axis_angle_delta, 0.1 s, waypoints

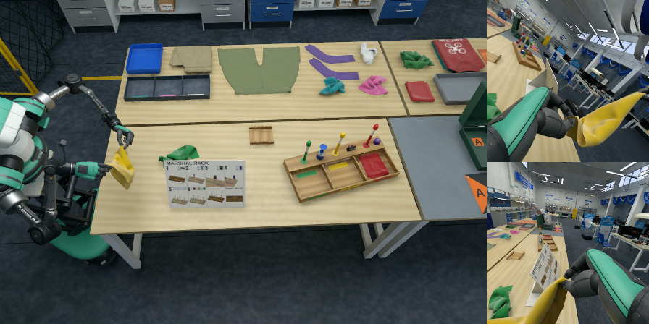R 539 -178 446, 45 42 -79, 88 -35 32, 0, tips 13 39 125, 17 51 125, 6 45 63, -10 43 56, -22 42 50. L 535 34 300, 2 -98 -20, -99 0 -10, 0, tips 16 -39 123, 17 -52 124, 7 -45 63, -10 -43 56, -22 -42 51. Base. Camera 1101 -983 1725, 3 53 -84, 100 -4 0

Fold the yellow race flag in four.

right position: -0.1 -0.2 -0.2; rotation: -0.07 -0.64 -0.76 0.2; thumb: 0.7 3.9 -2.1; index: 0.8 -3.7 -2.4; middle: 0.0 0.0 0.1; ring: 0.0 0.0 0.0; little: 0.1 -0.1 0.1
left position: 0.0 0.2 0.2; rotation: 0.94 0.23 -0.24 1.1; gripper: 0.0; thumb: 0.4 -3.4 -1.8; index: 0.6 3.1 -1.9; middle: 0.0 0.0 0.0; ring: 0.0 0.0 0.0; little: 0.1 0.1 0.1
base: 0.0 0.0 0.0
